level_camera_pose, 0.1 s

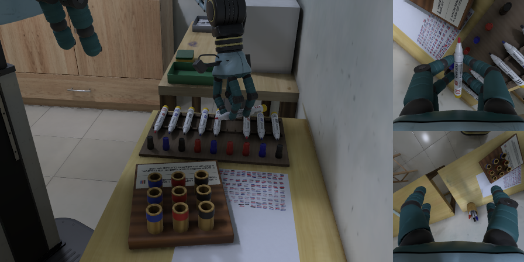R -151 103 293, 0 100 0, 55 0 84, 112, tips 19 -66 131, 19 66 131, -19 66 131, -19 -66 131. L 88 379 718, 12 95 -29, -49 31 81, 11, tips 18 14 131, 19 -14 130, -19 -14 130, -19 13 131. Base. Camera 1241, 0 51 86, 100 0 0
R462526323500600500555500584112t500500500i500500500m500500500r500500500 L522595429512595471451531581011t500500500i500500500m500500500r500500500 B500500500

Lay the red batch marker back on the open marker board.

L522597440508599485419515557000t500491497i500515494m500515493r500485494
